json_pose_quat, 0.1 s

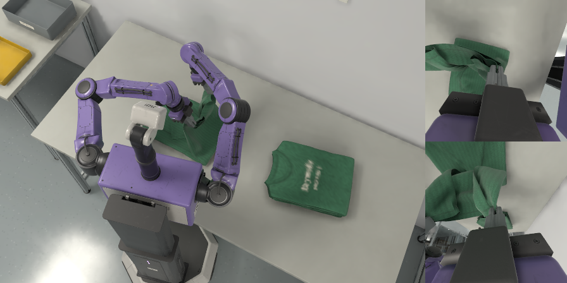R 529 -91 1039, -15 -40 -91, 97 -23 -6, 4. L 354 -56 1039, -2 -42 -91, -98 17 -6, 4. Base. Camera -469 -348 2582, 44 11 -89, 25 -97 1
{"right": {"position": [0.529, -0.091, 1.039], "rotation": [0.110, 0.760, 0.613, -0.187], "gripper": 0.004}, "left": {"position": [0.354, -0.056, 1.039], "rotation": [0.145, 0.625, -0.750, 0.162], "gripper": 0.004}, "base": [0.000, 0.000, 0.000]}

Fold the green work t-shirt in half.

{"right": {"position": [0.524, -0.119, 1.039], "rotation": [0.105, 0.776, 0.593, -0.190], "gripper": 0.002}, "left": {"position": [0.352, -0.074, 1.039], "rotation": [0.149, 0.604, -0.766, 0.162], "gripper": 0.002}, "base": [-0.001, 0.000, 0.037]}
